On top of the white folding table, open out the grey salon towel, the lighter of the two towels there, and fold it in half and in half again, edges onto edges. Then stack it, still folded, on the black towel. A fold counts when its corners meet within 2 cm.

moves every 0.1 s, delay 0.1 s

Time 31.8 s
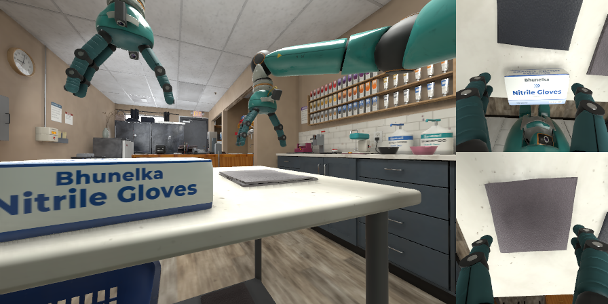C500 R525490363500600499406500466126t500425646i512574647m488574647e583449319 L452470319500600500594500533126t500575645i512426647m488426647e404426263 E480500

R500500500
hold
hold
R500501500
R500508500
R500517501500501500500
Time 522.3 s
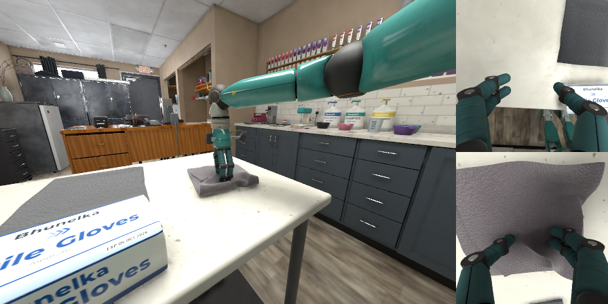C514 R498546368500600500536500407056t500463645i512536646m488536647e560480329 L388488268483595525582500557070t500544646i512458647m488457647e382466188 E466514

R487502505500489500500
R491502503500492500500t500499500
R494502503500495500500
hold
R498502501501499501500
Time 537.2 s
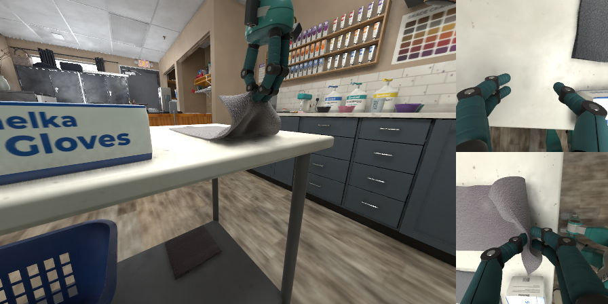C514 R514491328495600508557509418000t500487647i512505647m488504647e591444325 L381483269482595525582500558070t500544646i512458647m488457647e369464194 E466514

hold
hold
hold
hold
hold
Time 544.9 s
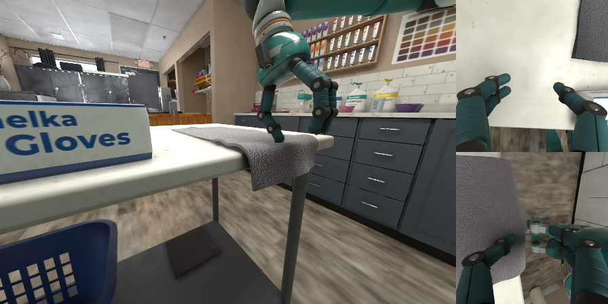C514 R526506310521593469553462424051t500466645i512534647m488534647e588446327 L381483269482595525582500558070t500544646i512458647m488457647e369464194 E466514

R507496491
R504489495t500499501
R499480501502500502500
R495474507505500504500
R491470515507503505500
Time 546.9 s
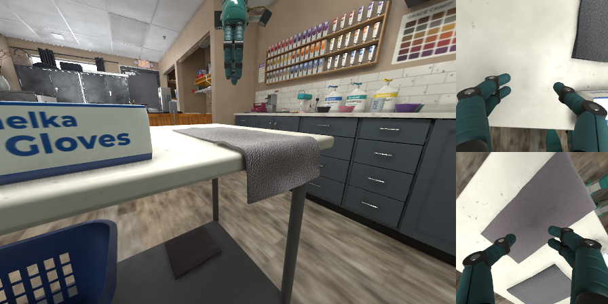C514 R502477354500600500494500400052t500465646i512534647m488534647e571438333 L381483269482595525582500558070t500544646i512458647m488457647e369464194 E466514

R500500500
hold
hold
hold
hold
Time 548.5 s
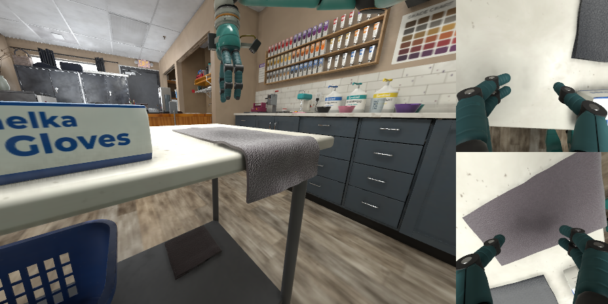C514 R498490355500600500526500403089t500446646i512552647m488552647e569442335 L381483269482595525582500558070t500544646i512458647m488457647e369464194 E466514

R494523501500484500500e496503502
R496522501500484500500e497504502
R498519500500487500500
R499516500500490500500
R499511500500492500500
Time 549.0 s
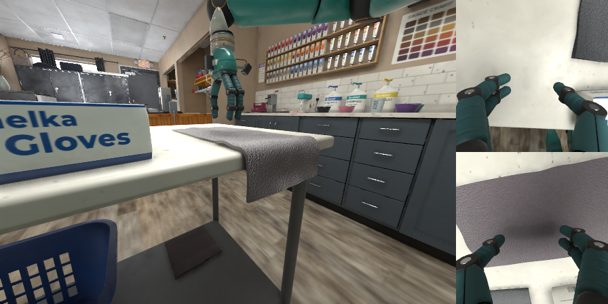C514 R495501355500600500551500414089t500446645i512553647m488552647e567445337 L381483269482595525582500558070t500544646i512458647m488457647e369464194 E466514

R499508500500494500500
R500504500
hold
hold
R500501500
R500504500
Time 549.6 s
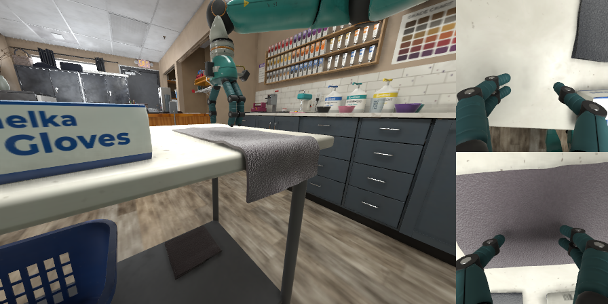C514 R495504355500600500557500418089t500446645i512553647m488552647e567446337 L381483269482595525582500558070t500544646i512458647m488457647e369464194 E466514

R500505500
R500506500
R500506500
R500505501
R500505501
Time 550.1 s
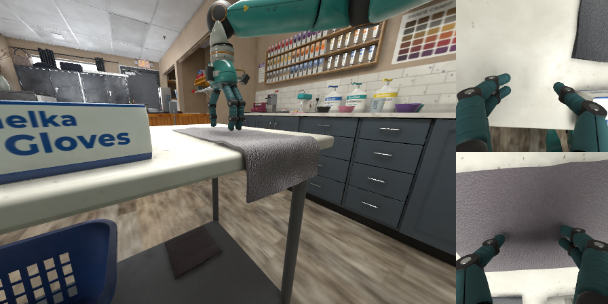C514 R495507355500600500557500418089t500446645i512553647m488552647e567447337 L381483269482595525582500558070t500544646i512458647m488457647e369464194 E466514

R500506500
R500506500
R500505500
R500505500
R500506500501500500500
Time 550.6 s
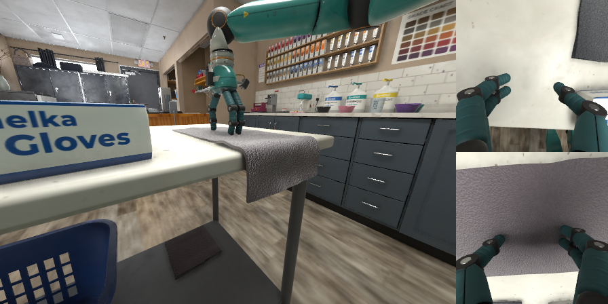C514 R495509355500600500557500418089t500446645i512553647m488553647e567448337 L381483269482595525582500558070t500544646i512458647m488457647e369464194 E466514

R500500500500500500500
hold
hold
R500500500
hold
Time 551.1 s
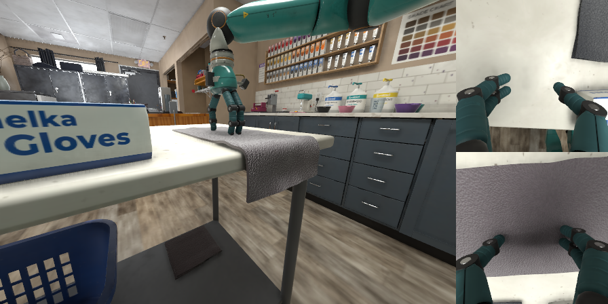C514 R495509355500600499557499418090t500446645i512553647m488553647e567448337 L381483269482595525582500558070t500544646i512458647m488457647e369464194 E466514

hold
R499501502m500501500
R498501506501499500500
R496501510501498500500
R494502513500498501500t500499501
R493502515500498501500m500499500
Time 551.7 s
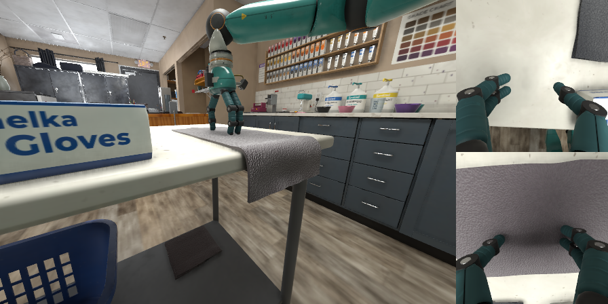C514 R494509357500600500558500419091t500446645i512554647m488554647e565448338 L381483269482595525582500558070t500544646i512458647m488457647e369464194 E466514

R493502515500497500500i500498500
R493502515501497500500m500498500
R493502515501497500500
R495502516500496500500t500498499m500498500
R496502516500494500500i500498500
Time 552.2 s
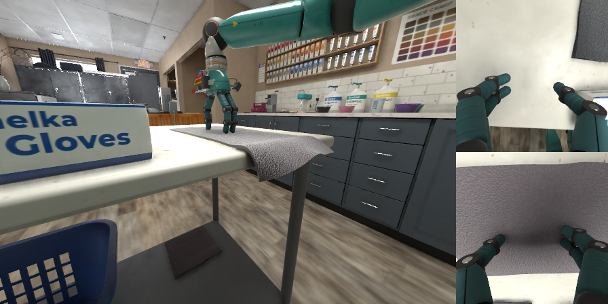C514 R490509365500600500562500422091t500446646i512554646m488554646e560450340 L381483269482595525582500558070t500544646i512458647m488457647e369464194 E466514

R497502516500491500500i500498500m500498500
R498502517500489500500i500497500
R499502516501490500500
R500502513501492500500
R500503509500493500500m500499501
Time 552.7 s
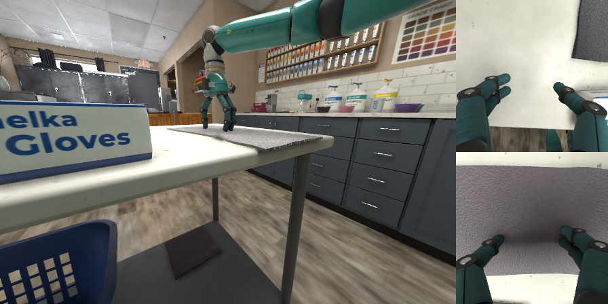C514 R489509374500600500574500432090t500445645i512553646m488552646e555451341 L381483269482595525582500558070t500544646i512458647m488457647e369464194 E466514

R500503507500495500500t500501500
R500502505501497500500i500499501
hold
Rm500499500
hold
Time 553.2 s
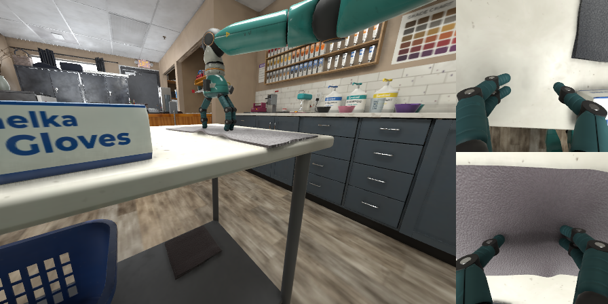C514 R488509377500600500579500438090t500446645i512553647m488553647e553452341 L381483269482595525582500558070t500544646i512458647m488457647e369464194 E466514

Rt500499500
R501495500500500500500t500508500i500492500m500492500
R502487500t500512500i500488500m500488500
R505477497i500489500m500488500
R508469493500501500500t500507500i500488500m500488500
R512465488500503500500t500504500i500495500m500495500
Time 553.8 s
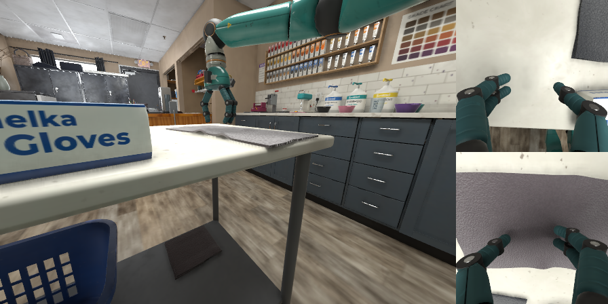C514 R490502376500600500579500438068t500457645i512542647m488541647e554450340 L381483269482595525582500558070t500544646i512458647m488457647e369464194 E466514

R516467484500505500500t500504500i500495500m500495500
R519469482500506500500t500504500i500496500m500496500
R520469480500506500500t500505500m500497500
R519472481499505500500t500503500
R516477485499504500500t500509499i500493499m500493499
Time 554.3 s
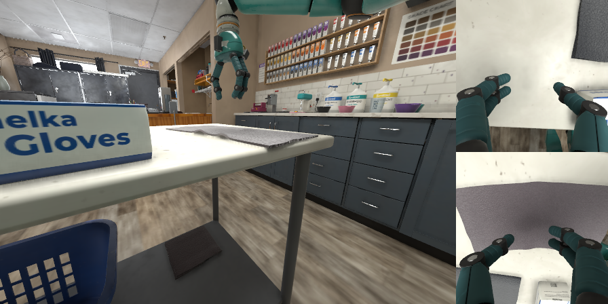C514 R499484367500600501572501431055t500463645i512535647m488535647e564443337 L381483269482595525582500558070t500544646i512458647m488457647e369464194 E466514

R512484489499503500500t500502500i500498500m500498500
R508489492500502500500i500501500m500501500
R505493494500501499500
R502496497m500502500
R500499500
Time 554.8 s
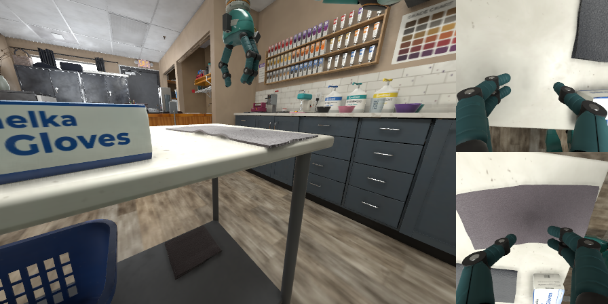C514 R504477362500600501569500428051t500466645i512533647m488534646e570441334 L381483269482595525582500558070t500544646i512458647m488457647e369464194 E466514

hold
hold
R507506491500501500500
R515512481500502501500
R522517472500502501500
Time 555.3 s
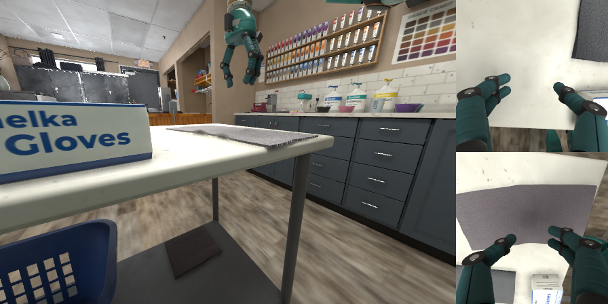C514 R506479359500600500568500427051t500466645i512534647m488534646e572441334 L381483269483595525582500558070t500544646i512458647m488457647e369464194 E466514

R527521467500502500500
R528523465500503500500
R528524465500503500500
R526527467500502500500
R523529470
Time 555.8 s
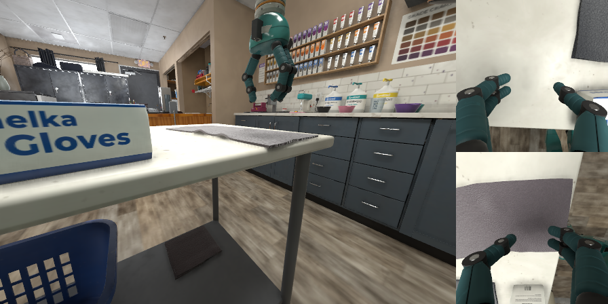C514 R521491341499600501565501424051t500466645i512534647m488534646e591444325 L381483269483595525582500558070t500544646i512458647m488457647e369464194 E466514

R518528476499501500500
R513525483
R508519489
R505514493500500500500
R503508497
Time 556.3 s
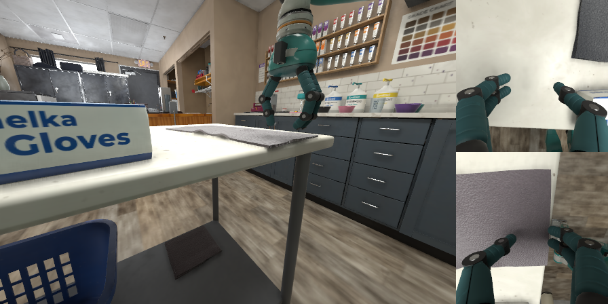C514 R529504330499600501564501423051t500466645i512534647m488534646e602445316 L381483269482595525582500558070t500544646i512458647m488457647e369464194 E466514

hold
hold
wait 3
R499499500
hold
hold
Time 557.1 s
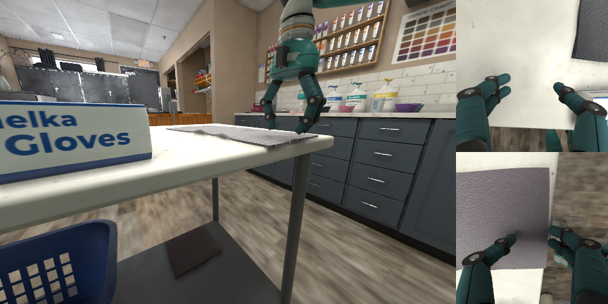C514 R529506330499600501564501423051t500466645i512534647m488534646e602445315 L381483269482595525582500558070t500544646i512458647m488457647e369464194 E466514

hold
R501503498
R502506496501500501500
R502505497
hold
hold
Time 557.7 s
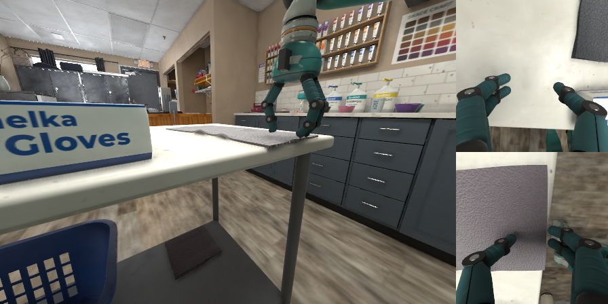C514 R529507329498600502564503423051t500466645i512534647m488534646e603445314 L381483269482595525582500558070t500544646i512458647m488457647e369464194 E466514

hold
R500502500
R500504500
R500505500
R500505500500500499500
R500505500
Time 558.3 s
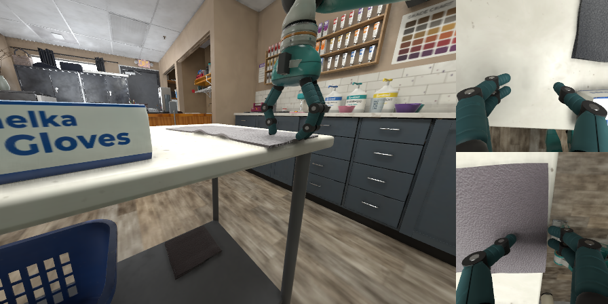C514 R529509329498600502564502423051t500466645i512534647m488534646e603445314 L381483269482595525582500558070t500544646i512458647m488457647e369464194 E466514

R500506500
R500506500t500499500
R500499500
hold
Rt500499501
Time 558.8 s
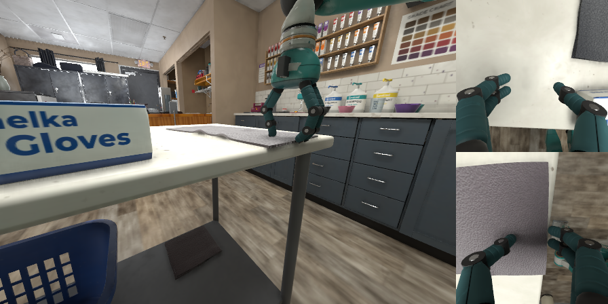C514 R529510329499600502564502423052t500465645i512534647m488534646e603445315 L381483269482595525582500558070t500544646i512458647m488457647e369464194 E466514

hold
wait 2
Rt500505500i500495500m500495500
R499501501
R498501502t500505500i500495500
R498501502t500506500i500495500m500495500
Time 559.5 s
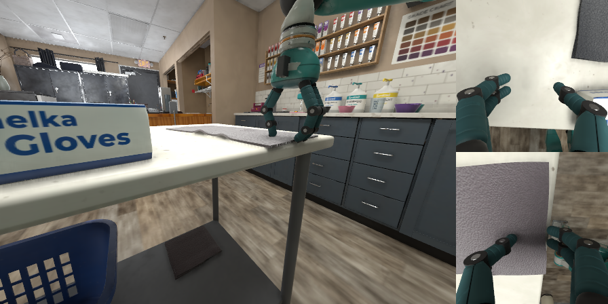C514 R529510329499600502564502423046t500468646i512531647m488531646e603445315 L381483269482595525582500558070t500544646i512458647m488457647e369464194 E466514

R499502502499500500500t500506500i500495500m500495500
R499501502t500505500i500495500m500495500
R499501502t500506500i500495500m500495500
R498502503t500506500i500495500m500495500
R498502503t500506500i500495500m500495500
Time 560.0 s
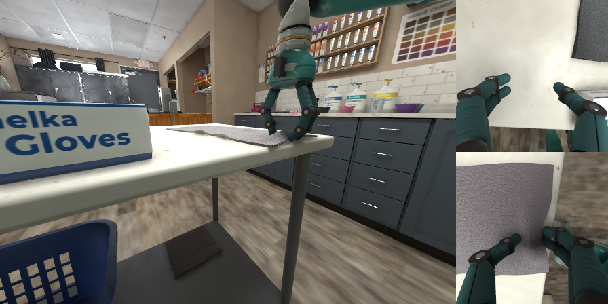C514 R528510330499600501564502423033t500474646i512524647m488524646e602446316 L381483269482595525582500558070t500544646i512458647m488457647e369464194 E466514

R499501502t500505500i500495500m500495500
R499501502t500505500i500495500m500495500
R499502502t500505500i500495500m500495500
R498502502t500505500i500495500m500495500
R498501502t500505500i500495500m500495500
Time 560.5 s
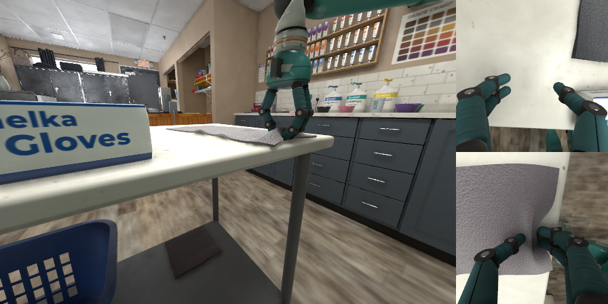C514 R527510332498600501564502423019t500482646i512517647m488517647e601446317 L381483269482595525582500558070t500544646i512458647m488457647e369464194 E466514

R499502502t500505500i500494500m500495500
R499502502t500505500i500494500m500495500
R499501502t500505500i500494500m500495500
Rt500505500i500494500m500495500
Rt500505500i500494500m500495500
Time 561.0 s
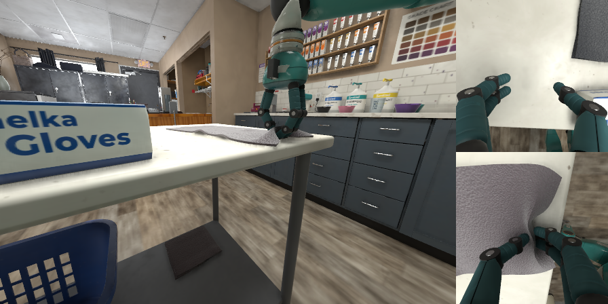C514 R526509333499600501564502423005t500488646i512510647m488511647e600446318 L381483269482595525582500558070t500544646i512458647m488457647e369464194 E466514

Rt500501499i500493499m500494499
Rt500501499i500492499m500493499
Ri500492498m500493499
Rm500493499
R499497501t500504499i500495498m500497499
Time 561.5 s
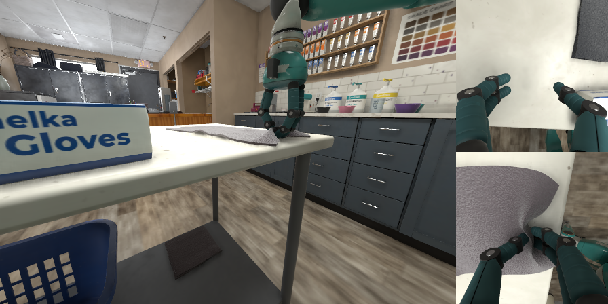C514 R526509333499600501564502423002t500487646i512506648m488507648e599446318 L381483269482595525582500558070t500544646i512458647m488457647e369464194 E466514

R497489503498500499500t500510496i500490496m500493497
R493480508t500517492i500486493m500488494
R487473513t500520491i500483492m500486493
R482472518500499499500t500519491i500484492
R479476522
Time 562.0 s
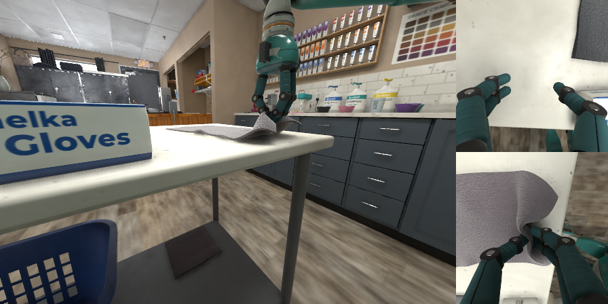C514 R522500337500600500564500423000t500488646i512504648m488505647e596446322 L381483269482595525582500558070t500544646i512458647m488457647e369464194 E466514

R476480525500498500500
R474483526
R473486528500498500500
R473490529500498500500e468497515
R473494529500498500500
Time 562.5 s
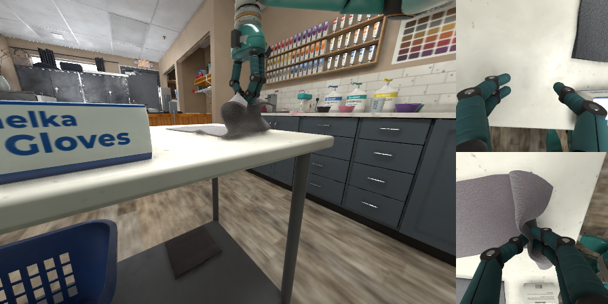C514 R508490352500600499567499426000t500488646i512504648m488505647e580446332 L381483269482595525582500558070t500544646i512458647m488457647e369464194 E466514

R472498528501498500500
R473504528501498500500
R474510528500498500500
R474514528500498501500
R474517527501498501500
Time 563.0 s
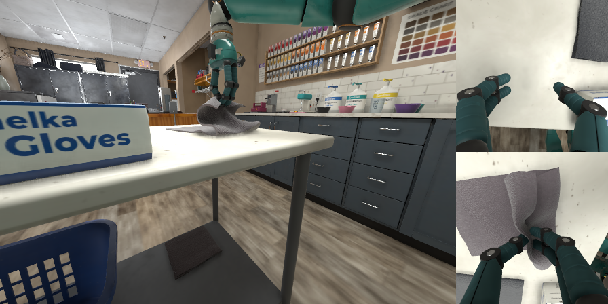C514 R493492367501600498570498428000t500488646i512504648m488505647e561447339 L381483269482595525582500558070t500544646i512458647m488457647e369464194 E466514

R475519526501498500500
R475520526
R477518524501499500500
R481515520501498500500
R485512516
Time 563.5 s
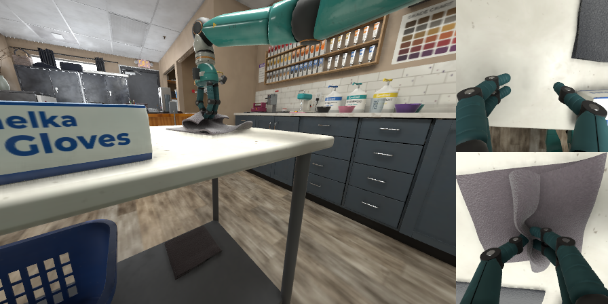C514 R480501381501600499572499430000t500488646i512504648m488505647e543453341 L381483269482595525582500558070t500544646i512458647m488457647e369464194 E466514

R489508511
R493505507
hold
R500501501
hold
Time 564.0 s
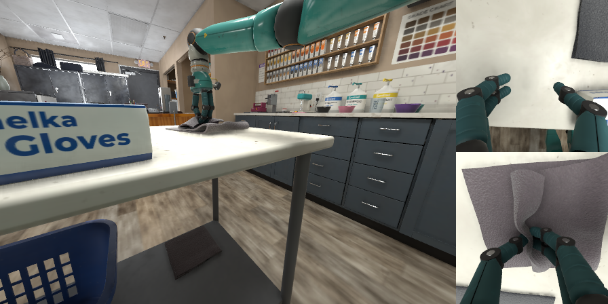C514 R476504386500600500572499431000t500488646i512504648m488505647e534455341 L381483269482595525582500558070t500544646i512458647m488457647e369464194 E466514

hold
hold
hold
R500496501
R500492502500501500500
R499489503
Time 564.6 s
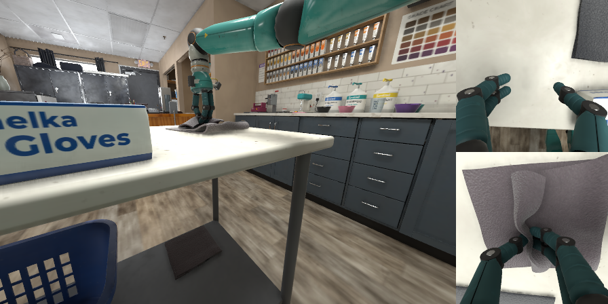C514 R476504386500600500572500431000t500488646i512504648m488505647e534455341 L381483269482595525582500558070t500544646i512458647m488457647e369464194 E466514

R500489503499502500500
R500490504499503500500
R499492506500504500500
R498498509501504500500
R498504510500504500500
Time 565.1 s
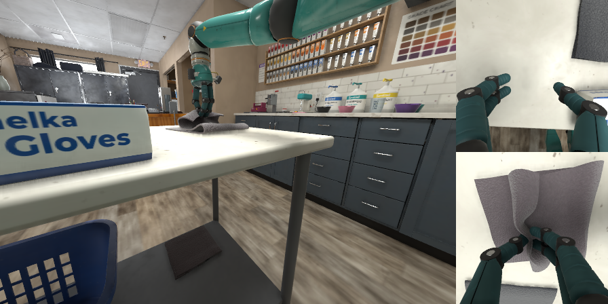C514 R476498388500600499569499428000t500488646i512504648m488505647e530452340 L381483269482595525582500558070t500544646i512458647m488457647e369464194 E466514

R497508508
R497511505
R497511503501500500500
R498509502
R498506502
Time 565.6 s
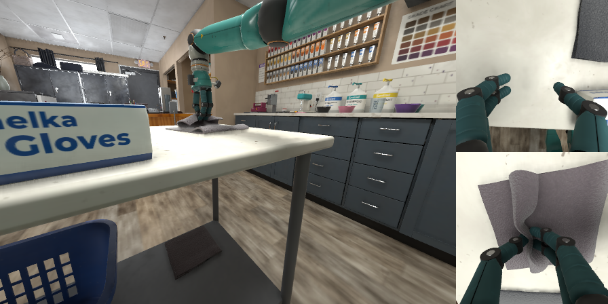C514 R474502392500600499566500425000t500488646i512504648m488505647e525455339 L381483269482595525582500558070t500544646i512458647m488457647e369464194 E466514

R498504502
R499502501
hold
hold
hold
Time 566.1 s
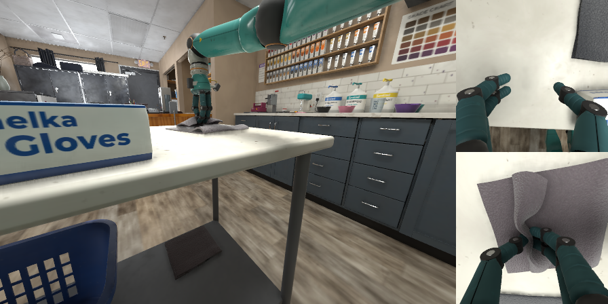C514 R473504393500600500566500425000t500488646i512504648m488505647e523456339 L381483269482595525582500558070t500544646i512458647m488457647e369464194 E466514

R499502502502500502500t500518492i500485493m500488494
R498504503504500504500t500508495i500496496m500498497
R499504503505500504500t500488499i500517499m500518500
R499504502505500504500t500475499i500530499m500527500
R498502503505500505500t500472500i500529500m500529500
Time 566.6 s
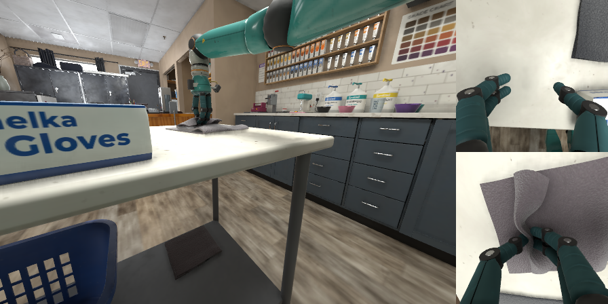C514 R473506394496600505566506425004t500487645i512507647m488508646e528456340 L381483269482595525582500558070t500544646i512458647m488457647e369464194 E466514

R496500504506500506500t500482500i500522500m500521500
R494499506506500505500t500493500
R491499509506500505500i500506500
R488499512506500505500i500504500
R486499513506500506500m500501500
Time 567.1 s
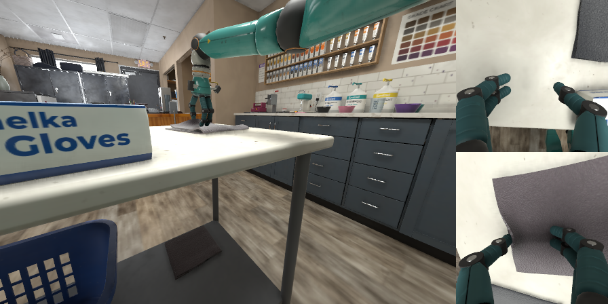C514 R470506397487598515565520427060t500461645i512538647m488538647e535457341 L381483269482595525582500558070t500544646i512458647m488457647e369464194 E466514

R485499514506500506500
R485500515506500505500
R485500514506500504500
R486499514505500504500i500499500
R487497513504500504500
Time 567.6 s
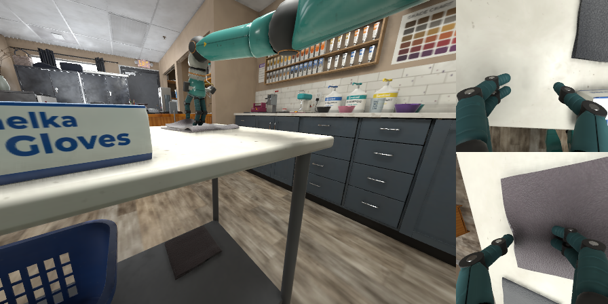C514 R462504404478594525563534430062t500461645i512540646m488539646e530458341 L381483269482595525582500558070t500544646i512458647m488457647e369464194 E466514

R489494511504500504500m500499500
R493488507i500499500
R497482503i500499500
R500478498499501499500
R505477493497501497500
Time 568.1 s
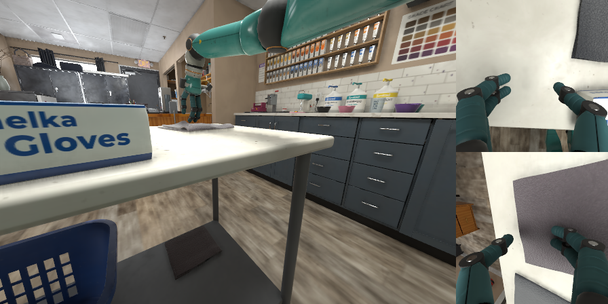C514 R457499409473592530561540432061t500461645i512539646m488538647e524456339 L381483269482595525582500558070t500544646i512458647m488457647e369464194 E466514

R510475485494502495500
R515475479492503493500
R520479473490503492500
R524484469489504492500
R526488467489504492500
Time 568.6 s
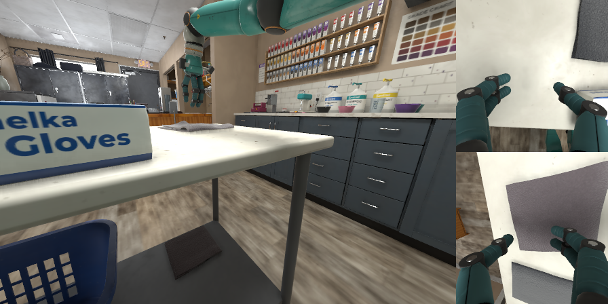C514 R464486400483597520561526425061t500461645i512539646m488538647e524448338 L381483269482595525582500558070t500544646i512458647m488457647e369464194 E466514

R525489467490504492500
R521491471491503493500
R517493477492502494500e512493499
R513496484494502496500
R509497488496501497500
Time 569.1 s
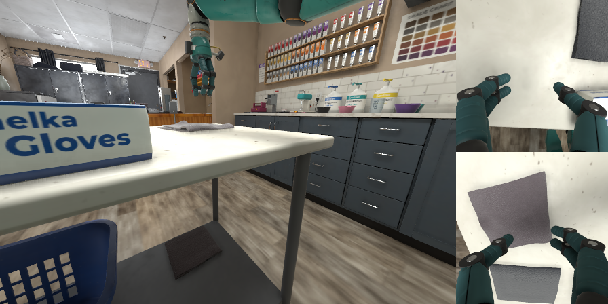C514 R476481384497600504558505419061t500461645i512539646m488538647e535444339 L381483269482595525582500558070t500544646i512458647m488457647e369464194 E466514

R505498493497500498500
R501499498
hold
hold
R498508504500498500500t500504500i500496500m500496500
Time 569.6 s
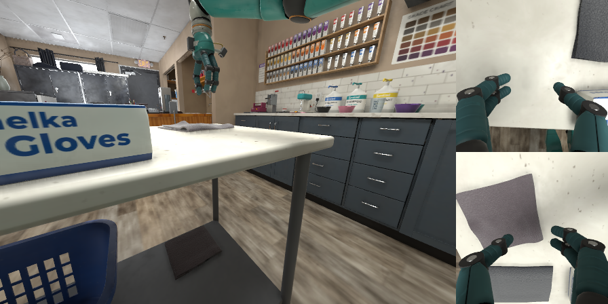C514 R479480380500600500557500418061t500461645i512539646m488538647e536444339 L381483269482595525582500558070t500544646i512458647m488457647e369464194 E466514

R495516509500496500500t500512500i500488500m500488500
R493523514500494500500i500488500
R492526516500492501500t500504500i500497500m500497500
R492529516500492501500t500502500i500498500m500498500
R492528515501492500500t500504499i500497499m500497499
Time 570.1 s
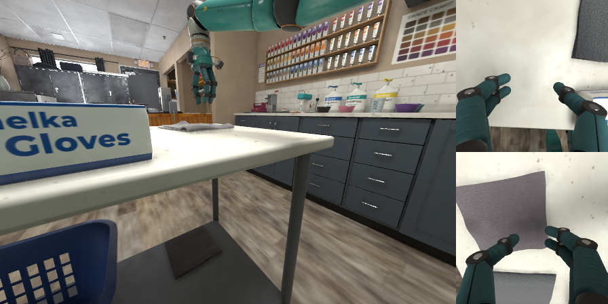C514 R476489386500600499564499423041t500471645i512529647m488528647e531448339 L381483269482595525582500558070t500544646i512458647m488457647e369464194 E466514

R494525512501495500500t500511497i500491498m500491498
R495520508t500502500i500498500m500498500
R497515506t500506499i500495499m500495499
R498510504t500496502i500502501m500502501
R499506502m500502501
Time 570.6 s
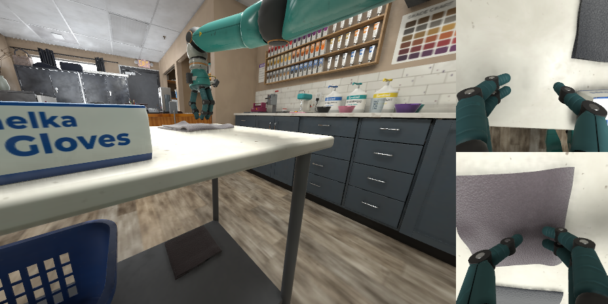C514 R473501392500600500570500428031t500476644i512524646m488524646e524454339 L381483269482595525582500558070t500544646i512458647m488457647e369464194 E466514

hold
Rt500498500
hold
hold
R500502500
R500504499
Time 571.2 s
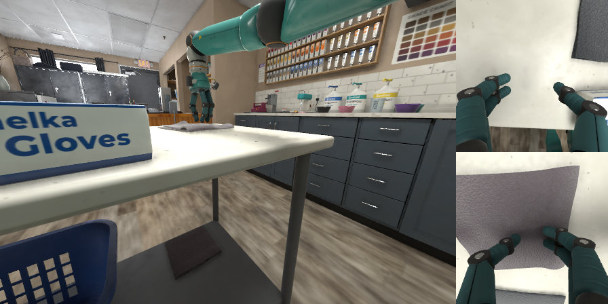C514 R473503392500600500570500428035t500473645i512525646m488526647e524455339 L381483269482595525582500558070t500544646i512458647m488457647e369464194 E466514

R500505499
R500505500
R500505500
R500505500
R500505500
